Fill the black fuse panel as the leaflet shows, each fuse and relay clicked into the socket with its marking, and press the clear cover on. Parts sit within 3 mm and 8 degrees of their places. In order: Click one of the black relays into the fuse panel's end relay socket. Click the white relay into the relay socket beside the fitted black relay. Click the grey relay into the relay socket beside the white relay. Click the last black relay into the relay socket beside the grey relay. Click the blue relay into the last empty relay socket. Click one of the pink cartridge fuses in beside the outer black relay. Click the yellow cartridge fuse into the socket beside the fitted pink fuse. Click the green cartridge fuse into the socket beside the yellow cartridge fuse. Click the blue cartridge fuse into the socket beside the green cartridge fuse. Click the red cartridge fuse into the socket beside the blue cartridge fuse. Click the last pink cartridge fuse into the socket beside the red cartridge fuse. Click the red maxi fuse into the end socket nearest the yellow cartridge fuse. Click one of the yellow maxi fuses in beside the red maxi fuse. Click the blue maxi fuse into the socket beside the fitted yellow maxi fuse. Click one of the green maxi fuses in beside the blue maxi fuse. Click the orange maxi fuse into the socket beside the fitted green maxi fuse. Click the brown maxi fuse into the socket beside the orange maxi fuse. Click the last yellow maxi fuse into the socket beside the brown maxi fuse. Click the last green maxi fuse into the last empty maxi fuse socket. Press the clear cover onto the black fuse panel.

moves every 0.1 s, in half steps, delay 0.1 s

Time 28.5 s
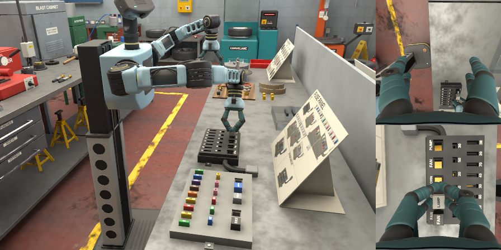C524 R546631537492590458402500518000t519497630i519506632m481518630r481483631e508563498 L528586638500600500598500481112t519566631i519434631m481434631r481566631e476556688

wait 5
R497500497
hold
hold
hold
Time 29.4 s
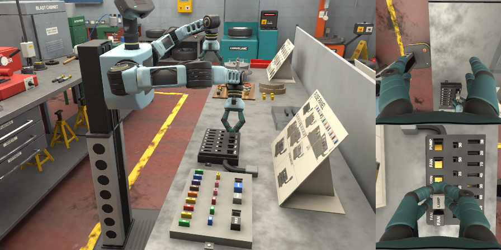C524 R546632536492590458402500518000t519497630i519506632m481518630r481483631e508563498 L528586638500600500598500481112t519566631i519434631m481434631r481566631e476556688

hold
R496502498
R496504498
R497508497
R499512497
R498518499
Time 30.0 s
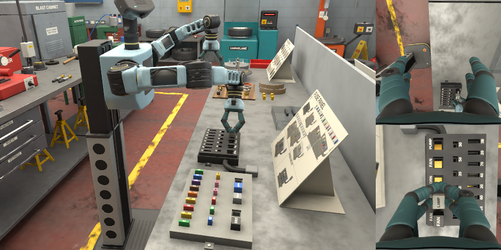C524 R546632536492590458402500518000t519497630i519506632m481517630r481483631e508563498 L528586638500600500598500481112t519566631i519434631m481434631r481566631e476556688

R498522499
R499522497
R499522497m500461474
Re502502510
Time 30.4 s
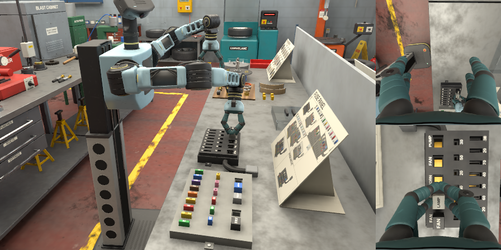C524 R546634536492591458402500518000t519497630i519506632m481517630r481483631e508565499 L528586638500600500598500481112t519566631i519434631m481434631r481566631e476556688

R497506497
R497500497
R497498497
hold
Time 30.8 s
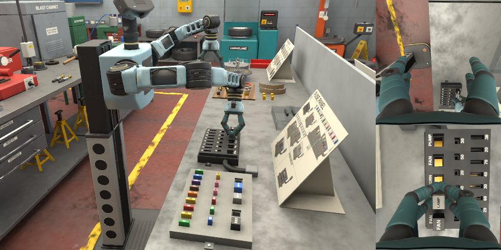C524 R546635536492591459402500518000t519497630i519506632m481517630r481483631e508564499 L528586638500600500598500481112t519566631i519434631m481434631r481566631e476556688

R496500498
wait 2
Rt500525484m500477489r500524488
Rm500510500r500491499
Rm500509499r500492499
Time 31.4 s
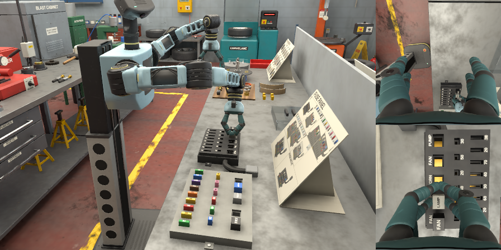C524 R546635536492590458402500518000t519497630i519506632m481518630r481483631e508564499 L528586638500600500598500481112t519566631i519434631m481434631r481566631e476556688

Rm500509499r500492499
Rm500509500r500490500
Rm500503501r500495501
Rm500500501r500499501
